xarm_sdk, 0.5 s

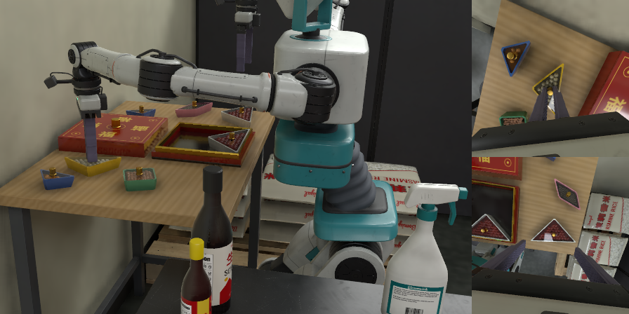R 297 -405 197, 0 0 -100, 0 -100 0, 128. L 598 118 41, 0 0 -100, 50 -87 0, 14. Base. Camera 3 1379 562, 16 -92 -36, -98 -18 3
right.set_servo_cartesian([296.8, -405.5, 197.3, -180.0, 0.0, 0.1])
right.set_gripper_position(850)
left.set_servo_cartesian([598.0, 117.7, 41.3, -180.0, 0.1, 29.9])
left.set_gripper_position(93)
base.move(0.0, 0.0, 0.0)

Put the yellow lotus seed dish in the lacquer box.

right.set_servo_cartesian([296.6, -405.5, 197.4, -180.0, 0.0, 0.1])
left.set_servo_cartesian([599.1, 118.2, 62.6, -180.1, 0.1, 30.0])
left.set_gripper_position(1)
